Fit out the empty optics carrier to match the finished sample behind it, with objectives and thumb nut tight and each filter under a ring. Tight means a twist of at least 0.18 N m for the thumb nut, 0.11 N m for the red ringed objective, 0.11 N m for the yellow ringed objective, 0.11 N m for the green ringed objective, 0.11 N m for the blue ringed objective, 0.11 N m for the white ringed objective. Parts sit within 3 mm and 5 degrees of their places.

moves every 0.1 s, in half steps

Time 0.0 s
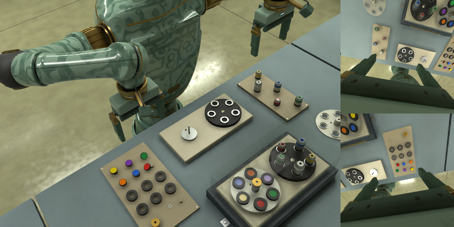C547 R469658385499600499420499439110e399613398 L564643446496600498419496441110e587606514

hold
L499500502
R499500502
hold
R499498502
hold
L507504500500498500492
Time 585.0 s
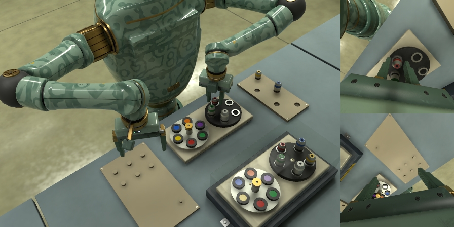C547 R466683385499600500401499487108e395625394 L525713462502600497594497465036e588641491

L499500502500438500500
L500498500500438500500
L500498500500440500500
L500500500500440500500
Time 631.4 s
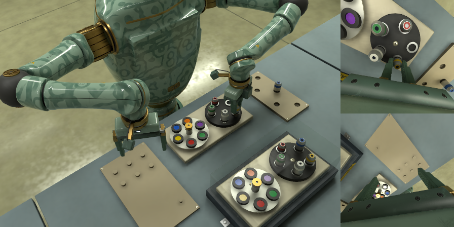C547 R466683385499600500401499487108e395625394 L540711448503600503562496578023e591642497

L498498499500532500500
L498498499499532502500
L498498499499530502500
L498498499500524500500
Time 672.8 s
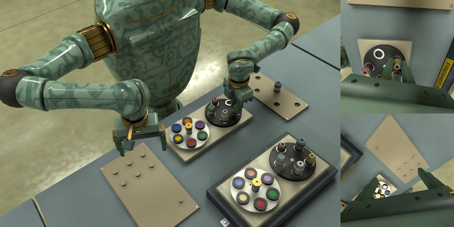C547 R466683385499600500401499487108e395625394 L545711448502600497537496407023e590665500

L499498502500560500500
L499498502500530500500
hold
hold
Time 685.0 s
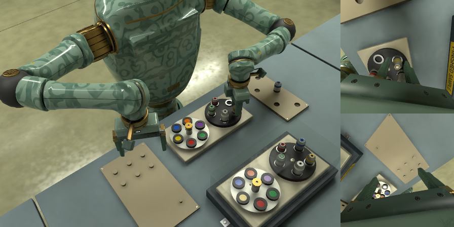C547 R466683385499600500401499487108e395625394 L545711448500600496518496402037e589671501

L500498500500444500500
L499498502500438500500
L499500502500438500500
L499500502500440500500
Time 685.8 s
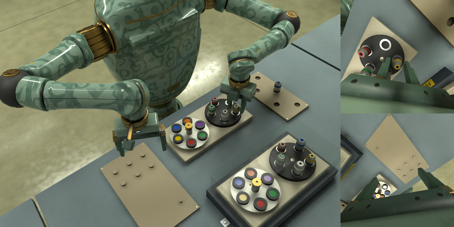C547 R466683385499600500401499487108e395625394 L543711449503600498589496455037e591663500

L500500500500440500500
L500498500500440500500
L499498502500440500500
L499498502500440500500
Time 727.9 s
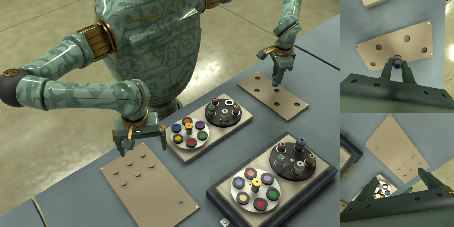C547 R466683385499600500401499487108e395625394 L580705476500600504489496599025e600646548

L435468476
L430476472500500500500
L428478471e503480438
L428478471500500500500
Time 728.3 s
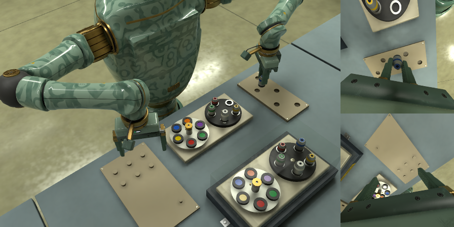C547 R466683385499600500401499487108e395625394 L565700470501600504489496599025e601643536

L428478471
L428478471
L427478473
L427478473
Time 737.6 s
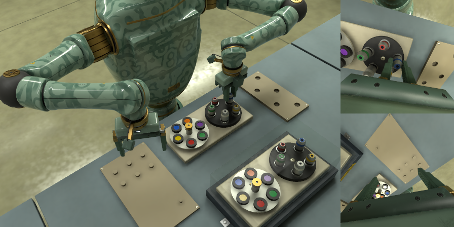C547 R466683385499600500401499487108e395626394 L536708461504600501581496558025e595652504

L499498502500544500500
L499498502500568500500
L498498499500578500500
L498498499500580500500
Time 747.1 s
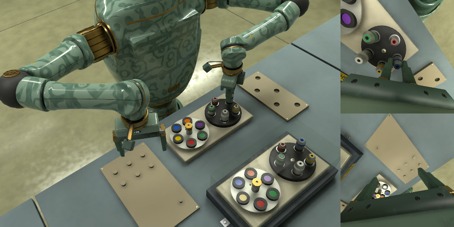C547 R466683385499600500401499487108e395626394 L536708460503600503542496591025e595646503

L500498500501578498500
L500498500501580498500
L500498500500580500500
L501498503500578500500
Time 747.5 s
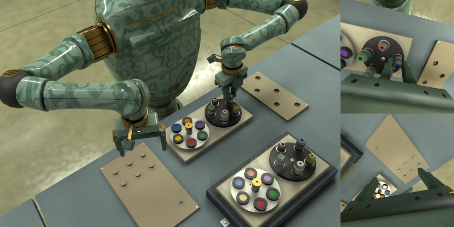C547 R466683385499600500401499487108e395626394 L536708461504600501586496551025e595650504

L501498503501578498500
L500498500501580498500
L500498500500580500500
L500498500500578500500
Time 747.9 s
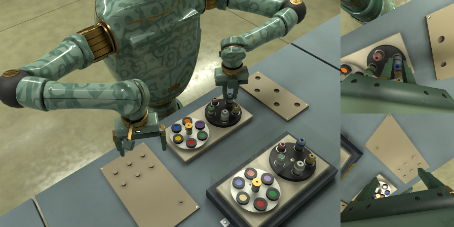C547 R466683385499600500401499487108e395626394 L538708462504600498600496494025e595654504

L499498502501578498500
L499498502501578498500
L499498502500580500500
L500498500500580500500
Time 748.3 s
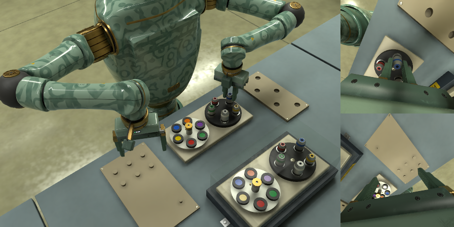C547 R466683385499600500401499487108e395626394 L539708462503600496579495438025e594658505

L500498500501578498500
L500498500500578500500
L499498502502580501500
L499498502500580500500
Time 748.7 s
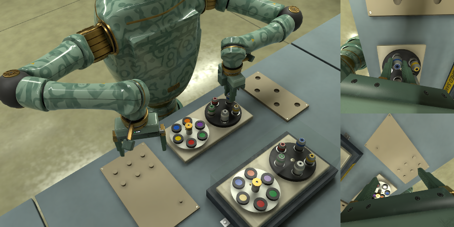C547 R466683385499600500401499487108e395626394 L540708461501600496530496405025e594662505

L499498502500578500500
L499498502501566498500
L499498502500536500500
hold
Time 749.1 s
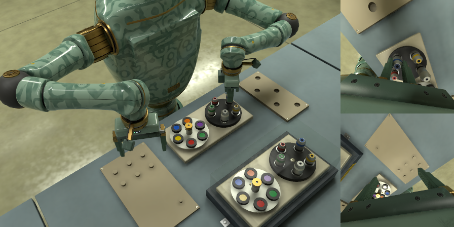C547 R466683385499600500401499487108e395626394 L541708460499600496492496400025e592669506

hold
L499498502500500500514
hold
hold
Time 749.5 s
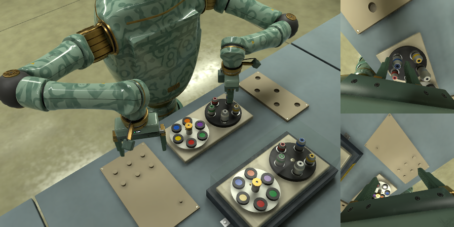C547 R466683385499600500401499487108e395626394 L541708460499600496492496400039e592669506

hold
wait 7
L500500500500490500500
L500500500500466500500
L500500500500448500500
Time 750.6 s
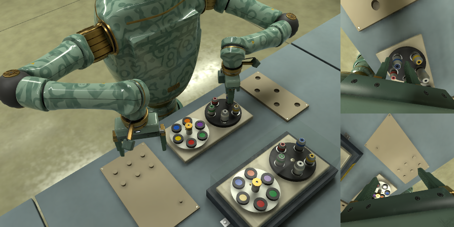C547 R466683385499600500401499487108e395626394 L541708460500600496504496400039e592668506

L500498500500440500500
L501498503498438499500
L501498503498438499500
L500498500500440500500
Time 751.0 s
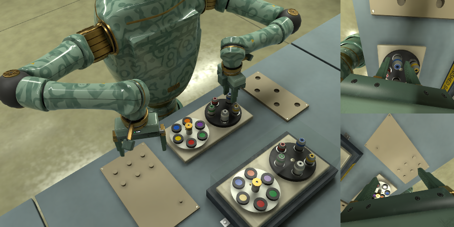C547 R466683385499600500401499487108e395626394 L540708462502600496548495413039e593664506

L500500500500440500500
L500500500500438500500
L499498502499438502500
L500498500498440499500
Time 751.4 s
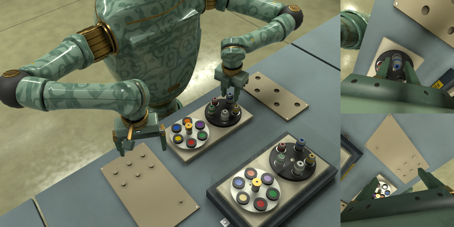C547 R466683385499600500401499487108e395626394 L539708462503600497582496444039e594660505

L500500500498440499500
L497500501500440500500
L497498501500440500500
L499498502500440500500
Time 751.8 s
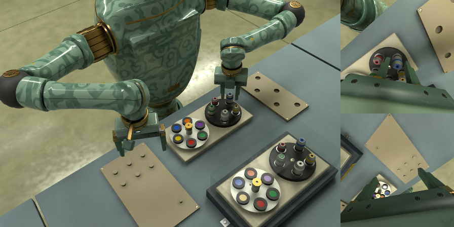C547 R466683385499600500401499487108e395626394 L538708462505600499599495486039e594656504

L500498500500438500500
L500498500500438500500
L500500500500440500500
L501500503498440499500
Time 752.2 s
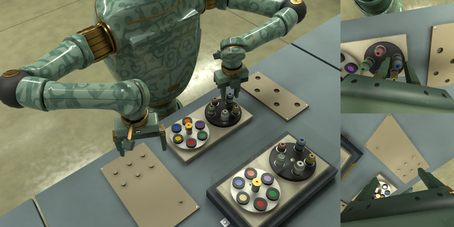C547 R466683385499600500401499487108e395626394 L537708462505600501595495532039e595652503

L499498502498438499500
L499498502499438502500
L500500500500440500500
L500500500500440500500
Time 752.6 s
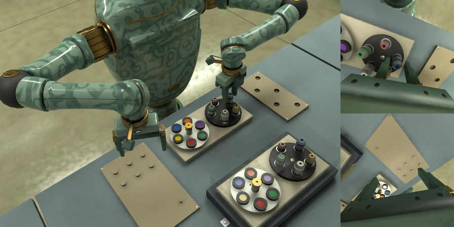C547 R466683385499600500401499487108e395626394 L536708461504600502570495571039e595649503

L499498502500438500500
L499498502500438500500
L500498500500440500500
L500500500500440500500
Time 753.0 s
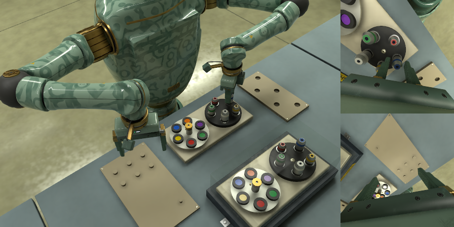C547 R466683385499600500401499487108e395626394 L535708460503600504531495595039e595645503

L500500500500450500500
L502498501500472500500
hold
L499500502
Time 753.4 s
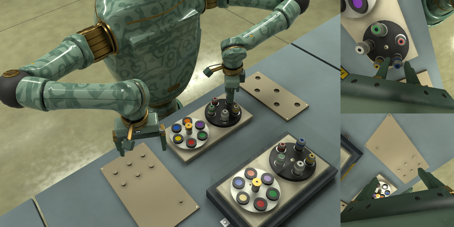C547 R466683385499600500401499487108e395626394 L536708459502600505507495600039e595643503

hold
hold
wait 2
L499498502498500499493
hold
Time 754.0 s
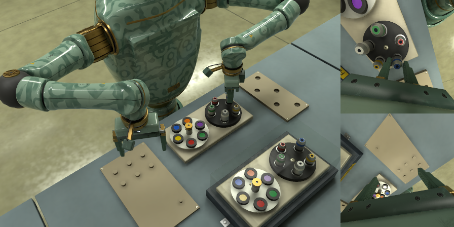C547 R466683385499600500401499487108e395626394 L536708459502600504507496600032e595643503

L500500500500500500493
L500500500
L499500502500500500493
hold
hold
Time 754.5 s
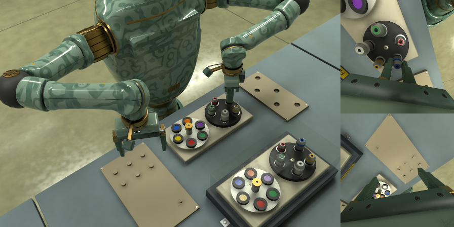C547 R466683385499600500401499487108e395626394 L536708459502600504507496600025e595643503

hold
hold
hold
hold
L500500500
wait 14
L500498500500512500500
L500498500500544500500
L500498500500568500500
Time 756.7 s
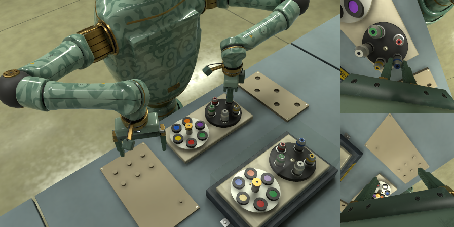C547 R466683385499600500401499487108e395626394 L535708459502600504522496597025e595644503

L500498500500578500500
L500498500500578500500
L499498502500578500500
L499498502500580500500
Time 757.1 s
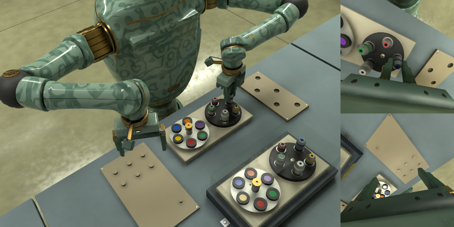C547 R466683385499600500401499487108e395626394 L536708461504600502572496569025e595648503

L499498502503580499500
L499498502501578498500
L500498500500578500500
L500498500500578500500
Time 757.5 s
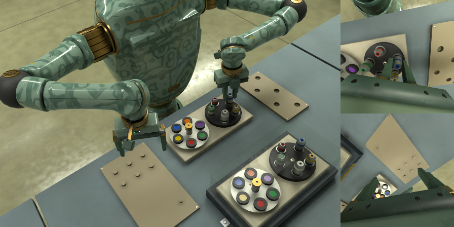C547 R466683385499600500401499487108e395626394 L537708462505600500599495516025e595652504

L500498500500580500500
L500500500500578500500
L500498500501578498500
L500498500501580498500
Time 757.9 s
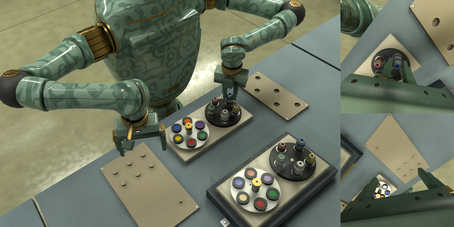C547 R466683385499600500401499487108e395626394 L539708462504600497590495458025e594656504

L500500500500580500500
L499500502500578500500
L499500502500578500500
L499500502500578500500
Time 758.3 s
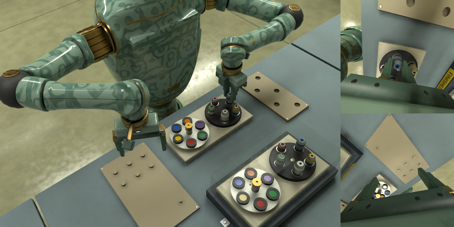C547 R466683385499600500401499487108e395626394 L540708462502600496551495414025e594661505

L499500502500578500500
L499498502503580499500
L499498502503568499500
L500500500500536500500
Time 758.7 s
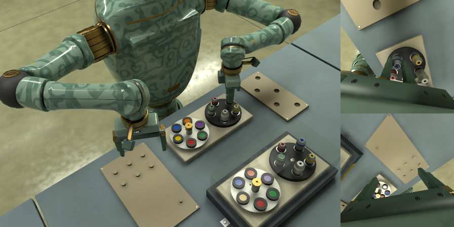C547 R466683385499600500401499487108e395626394 L541708460500600496497496400025e593666506

hold
hold
hold
L500500500500500500514
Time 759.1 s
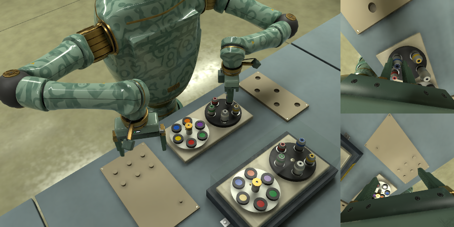C547 R466683385499600500401499487108e395626394 L541708460500600496492496400025e592669506

hold
hold
hold
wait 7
L499498502500490500500
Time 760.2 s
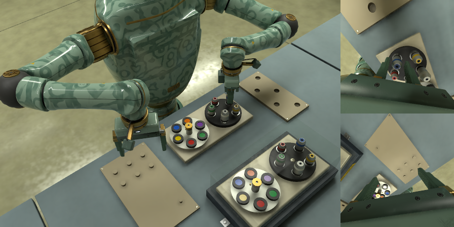C547 R466683385499600500401499487108e395626394 L541708460500600496492496400039e592670506

L499498502500466500500
L499498502500448500500
L500498500500440500500
L500500500500438500500
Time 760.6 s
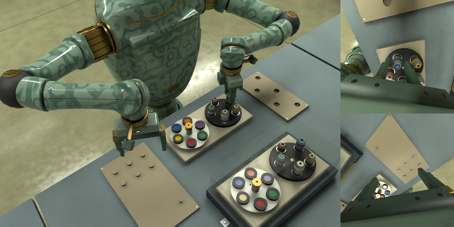C547 R466683385499600500401499487108e395626394 L540708461501600496526496403039e593666505

L500500500498438499500
L502498501498440499500
L501498503500440500500
L499498502499440502500
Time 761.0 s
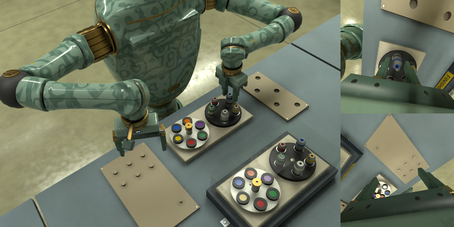C547 R466683385499600500401499487108e395626394 L540708462503600497566496425039e594662505

L499500502500438500500
L500500500500438500500
L498500499500440500500
L499498502498440499500
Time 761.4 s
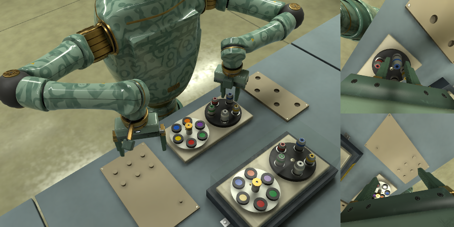C547 R466683385499600500401499487108e395626394 L538708462504600498593496463039e594658505

L499498502498438499500
L499498502500438500500
L500498500500440500500
L500500500500440500500
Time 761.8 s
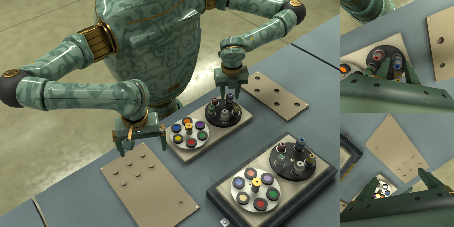C547 R466683385499600500401499487108e395626394 L537708462505600500599495509039e595654504

L500500500499440502500
L500498500500438500500
L499498502500440500500
L499500502498440499500
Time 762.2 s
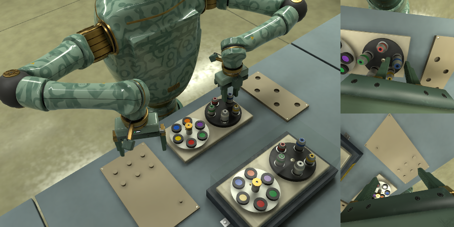C547 R466683385499600500401499487108e395626394 L536708461504600502585496552039e595651504

L499500502498438499500
L499498502500438500500
L500498500500440500500
L500500500500440500500
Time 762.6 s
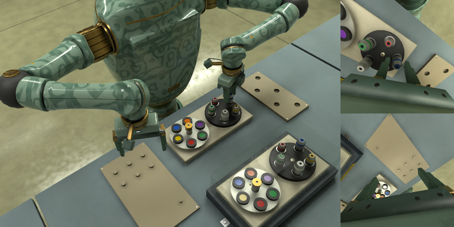C547 R466683385499600500401499487108e395626394 L536708460503600503552496585039e595647503

L500500500500440500500
L499498502500440500500
L499498502500448500500
L500498500500472500500
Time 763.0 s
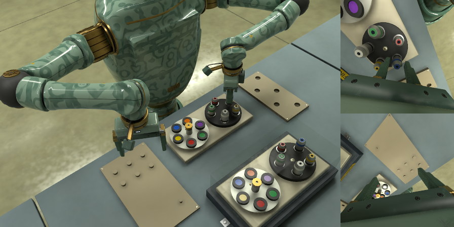C547 R466683385499600500401499487108e395626394 L535708459502600504511496599039e595644503

hold
L500500500
hold
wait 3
L499498502500500500493
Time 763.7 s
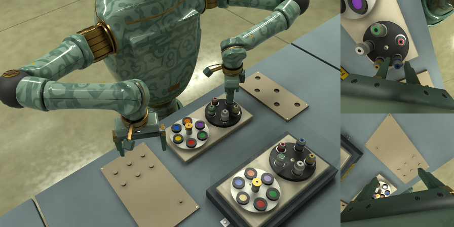C547 R466683385499600500401499487108e395626394 L536708459502600504508496600039e595644503

hold
L500500500500500500493
L500500500
L499500502500500500493
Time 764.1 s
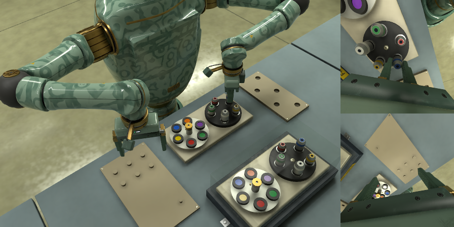C547 R466683385499600500401499487108e395626394 L536708459502600504508496600027e595644503

hold
hold
hold
L500498500500500500493
L500498500500500500504
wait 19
L499498502500512500500
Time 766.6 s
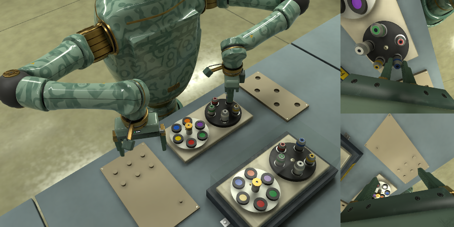C547 R466683385499600500401499487108e395626394 L536708459502600504509495599025e595644503

L499498502500542500500
L499498502500568500500
L499498502500578500500
L499498502500578500500
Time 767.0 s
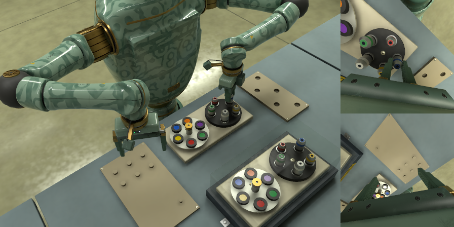C547 R466683385499600500401499487108e395626394 L536708460504600503556495583025e595647503

L499498502500580500500
L499498502500580500500
L499498502500578500500
L499498502502578501500
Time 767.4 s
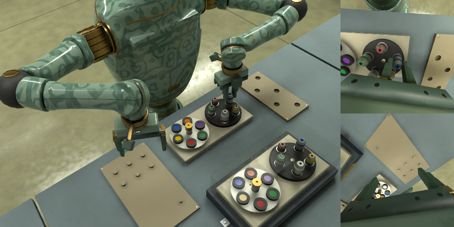C547 R466683385499600500401499487108e395626394 L537708462505600501593495537025e595651504

L499498502502580501500
L499498502500580500500
L499498502500578500500
L499498502500578500500
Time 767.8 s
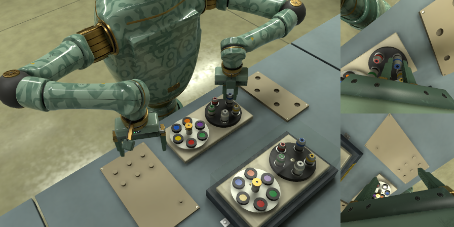C547 R466683385499600500401499487108e395626394 L538708462504600498598495478025e595655504

L499498502500580500500
L500498500500578500500
L500498500500578500500
L500498500501578498500
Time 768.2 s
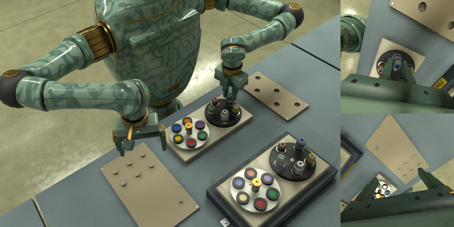C547 R466683385499600500401499487108e395626394 L539708462503600496568495427025e594659505

L500498500501580498500
L500498500500580500500
L500498500500578500500
L499498502502578501500
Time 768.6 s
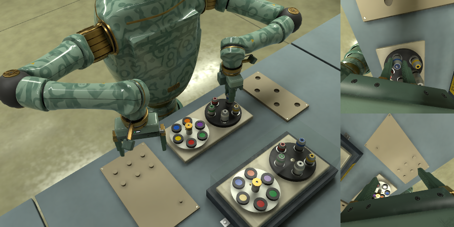C547 R466683385499600500401499487108e395626394 L541708461501600496515496401025e593663505

L499498502502566501500
L500498500500536500500
hold
hold
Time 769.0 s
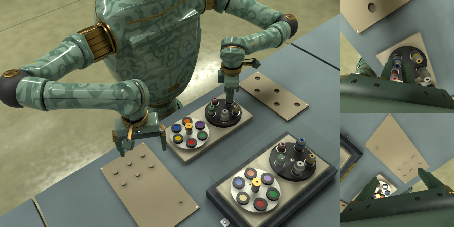C547 R466683385499600500401499487108e395626394 L541708460500600496492496400025e592669506

hold
L500500500500500500515
hold
hold
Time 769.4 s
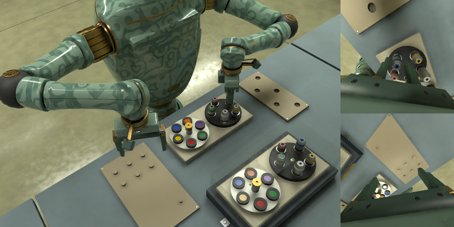C547 R466683385499600500401499487108e395626394 L541708460500600496492496400040e592670506

hold
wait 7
L499498502500490500500
L499498502500466500500
L499498502500448500500
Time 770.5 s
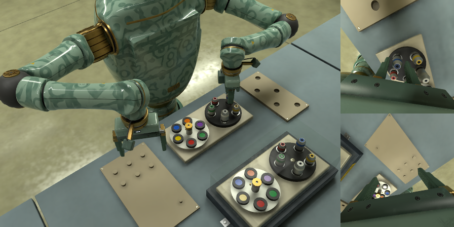C547 R466683385499600500401499487108e395626394 L541708460500600496503496400040e592669506

L500498500500440500500
L500500500500438500500
L502500501498438499500
L502498501498440499500
